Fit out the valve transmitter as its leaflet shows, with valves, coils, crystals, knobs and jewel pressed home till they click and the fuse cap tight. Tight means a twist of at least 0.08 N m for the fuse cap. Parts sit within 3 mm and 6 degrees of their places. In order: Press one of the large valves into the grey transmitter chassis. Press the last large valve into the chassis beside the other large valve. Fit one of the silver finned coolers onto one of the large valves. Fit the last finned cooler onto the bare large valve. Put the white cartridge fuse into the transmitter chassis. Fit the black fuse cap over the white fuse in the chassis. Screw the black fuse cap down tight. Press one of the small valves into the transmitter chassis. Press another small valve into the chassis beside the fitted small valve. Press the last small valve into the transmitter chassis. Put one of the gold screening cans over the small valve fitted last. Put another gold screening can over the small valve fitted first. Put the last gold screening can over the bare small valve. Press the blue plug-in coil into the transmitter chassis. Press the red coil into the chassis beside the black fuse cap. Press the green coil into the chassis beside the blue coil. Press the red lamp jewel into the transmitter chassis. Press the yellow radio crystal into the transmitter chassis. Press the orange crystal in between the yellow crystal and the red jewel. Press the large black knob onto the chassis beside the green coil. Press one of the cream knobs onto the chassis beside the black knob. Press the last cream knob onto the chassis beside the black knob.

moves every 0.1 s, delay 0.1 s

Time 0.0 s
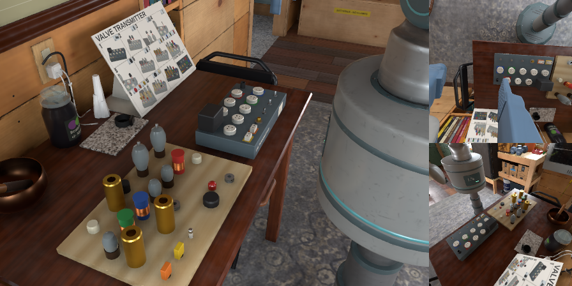C538 R549594536500600500440500420090e572470466

R500500498
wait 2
Re500503498
Re501505497
Re501506496
R501499499e501506495
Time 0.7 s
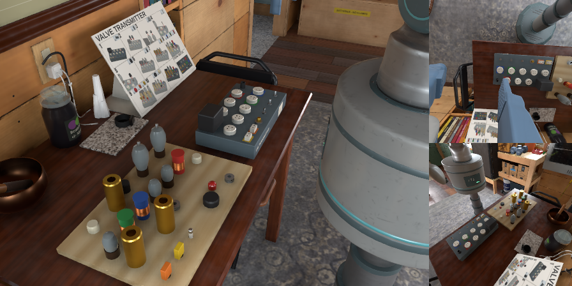C538 R549594536500600500440500420090e572472465

Re502508495
Re502509494
R500499498e502510493
Re502512493
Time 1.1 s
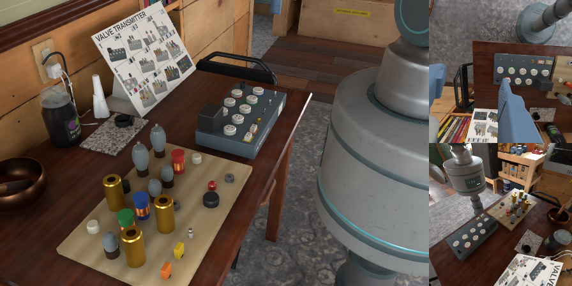C538 R550594537500600500440500420090e573475463

Re502513493
Re502514493
R500500499e502515493
Re502515493
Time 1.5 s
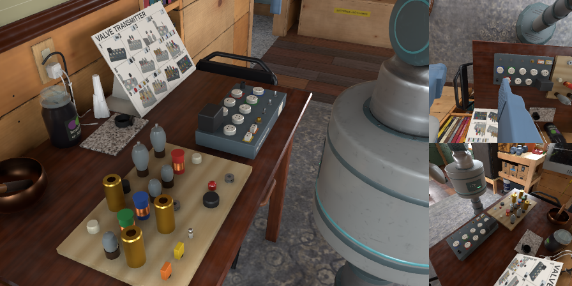C538 R550594537500600500440500420090e574480459

Re502515493
Re502515493
Re502516493
Re502516493
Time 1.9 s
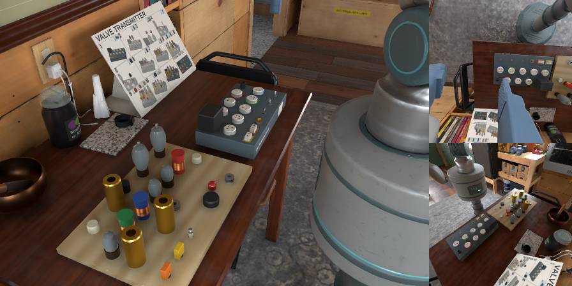C538 R549594537500600500440500420090e575486456

Re502517494
Re502517494
Re502517494
Re501518495
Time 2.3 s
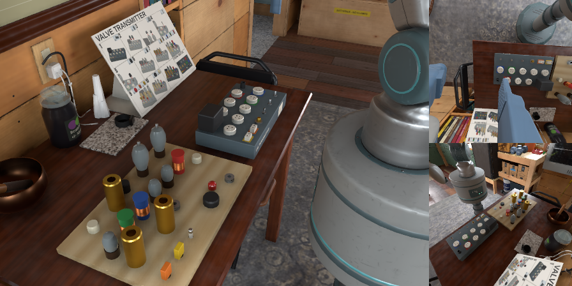C538 R549594537500600500440500420090e576493453

Re501518495
Re501518495
R500501498e501518496
Re501516497
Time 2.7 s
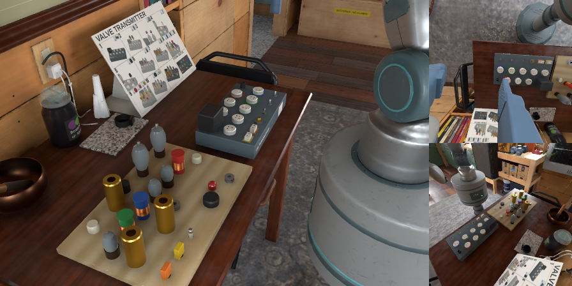C538 R550594536500600500440500420090e577500451

Re500513498
Re500510499
Re500509499
hold
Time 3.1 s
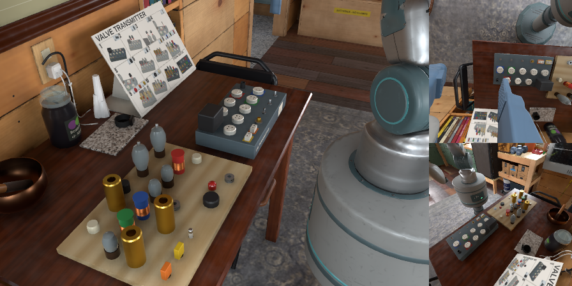C538 R549594537500600500440500420090e577504449

hold
Re500503501
hold
hold
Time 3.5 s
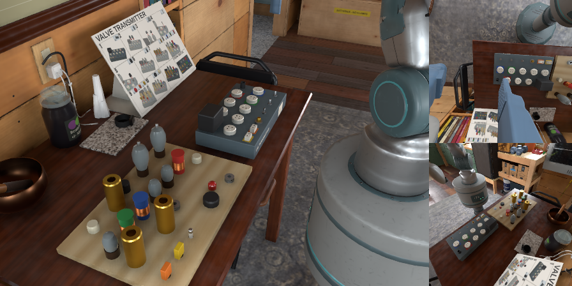C538 R549594536500600500440500420090e577505449

hold
hold
R491506488500502500500
R480512477500503500500
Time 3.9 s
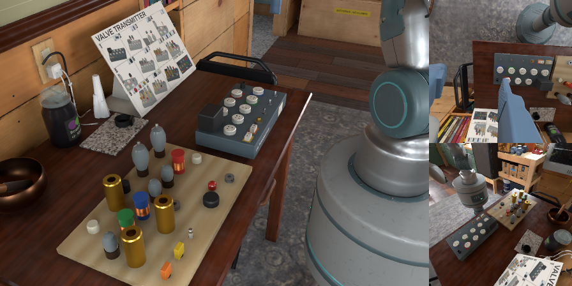C538 R548595535500600500439500421090e577505448

R468515464500505500500
R462517458500506500462
R458518455500507500500
R457520456500507500500
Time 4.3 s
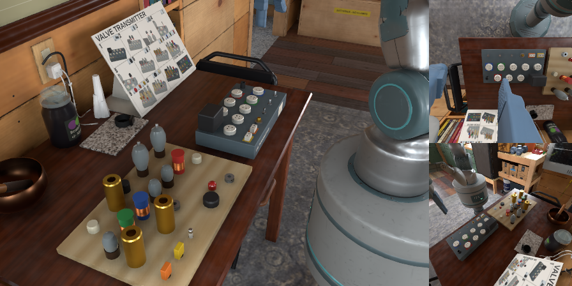C538 R533602520501600500433500426071e572502441

R456520457500507501500
R455521456500507501500
R454521455500507501500
R453522454500507501500
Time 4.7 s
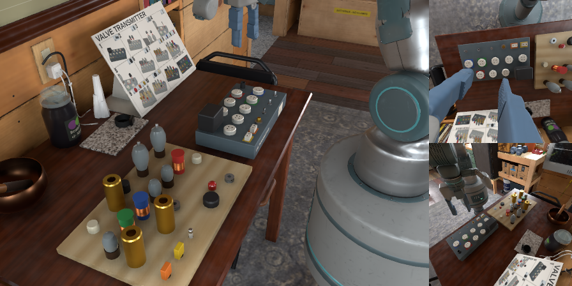C538 R515610502501600500425501434052e564501435

R453523454500507501500
R453523454499507501500
R453523455499507501500
R453522456500507501500
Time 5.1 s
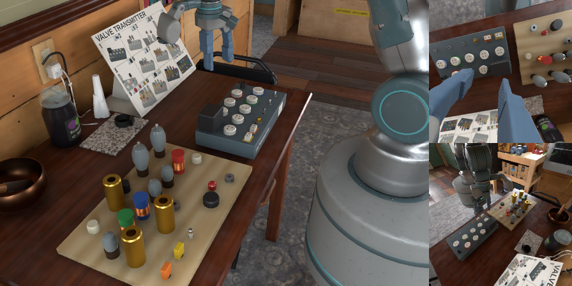C538 R495619484501600500419501442052e554503431

R454523455500507501500
R454524455500507501500
R455524456499507501500
R456523456499507501500
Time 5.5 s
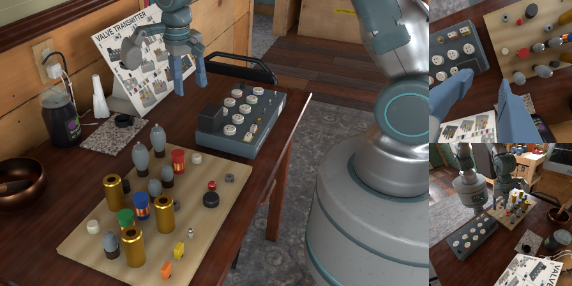C538 R476629466501600501413501451052e541509427

R456522457500507501500
R455523458500507501500
R457525459500507502500
R462527462499506502500
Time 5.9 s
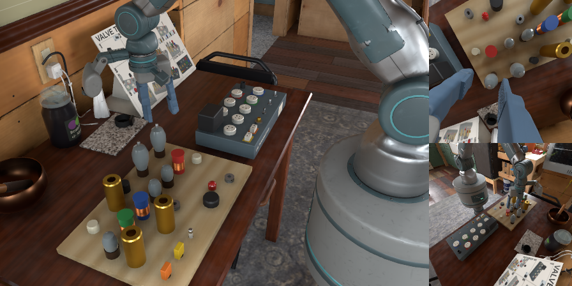C538 R457638449501600501408501460052e528517421

R472528472499505501500
R483527483
R493518494500501501500
R498507498
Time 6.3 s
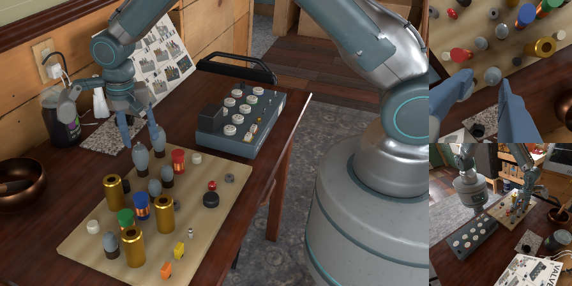C538 R449648440501600500407501464052e519525418

hold
hold
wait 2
R502500501
R503500501
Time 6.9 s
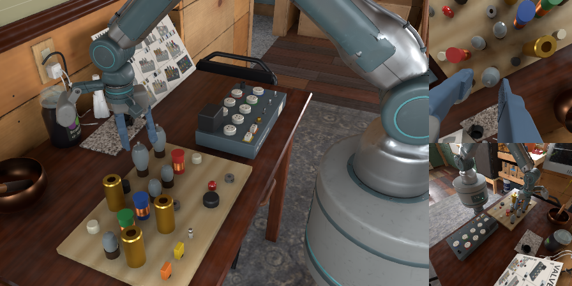C538 R449648440500600500407500464052e519525418

hold
hold
hold
R500504501
R499508502
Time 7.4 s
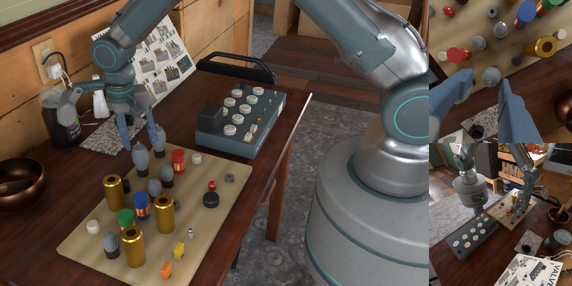C538 R449648440500600500407500464052e519525419

R498514502
R499518500
R501522499
R502521498
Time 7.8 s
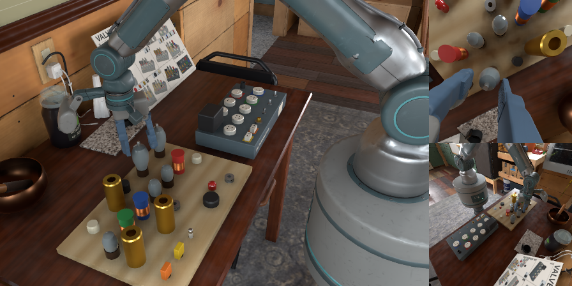C538 R448655441501600500407501464052e516529419

R503518499
R503514500500500501500
R504509501
R504505501
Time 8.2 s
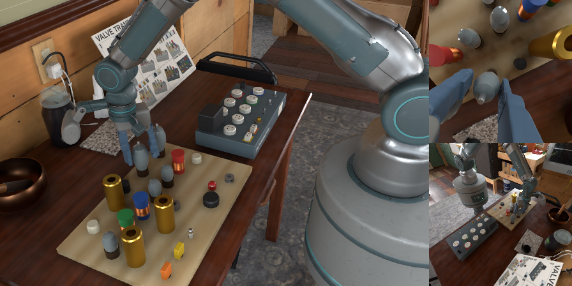C538 R449661441500600500407500464052e514532420

hold
R502501500
R502501500500500500460
R502501500500500500460
R501500500500500500460
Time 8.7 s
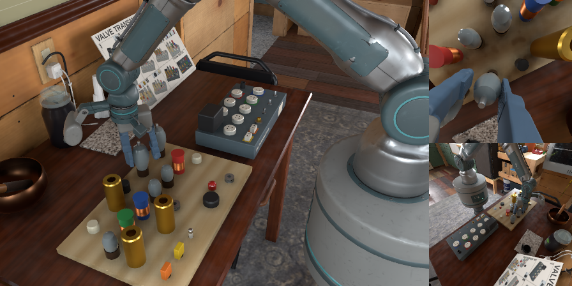C538 R449662441500600500407500464052e514532420

R501500500500500500460
R501500500500500500490
R501500500500500500490
R501499500500500500490
R501495500
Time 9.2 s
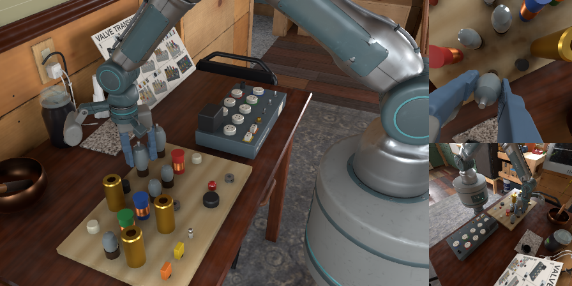C538 R449662441500600500407500464042e514532420

R502490501
R502486500
R501484499
R500489499
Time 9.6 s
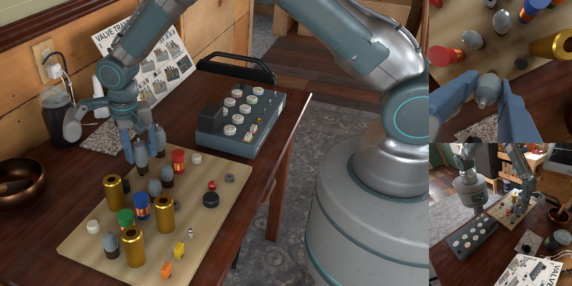C538 R449658441500600500407500464042e516529419

R501496500
hold
hold
R502487500
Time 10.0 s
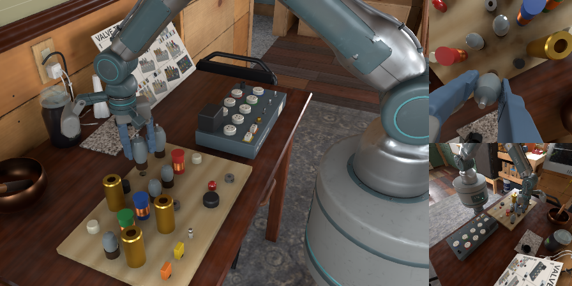C538 R449656440500600500407500464042e517528419

R502472500
R502456500
R505450502
R514451514
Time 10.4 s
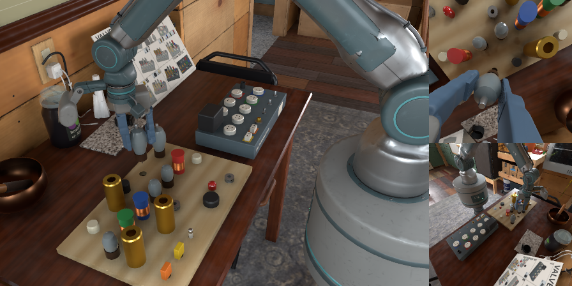C538 R449643440500600500407500464042e523520417

R526461529
R534476542
R537489547
R537498549
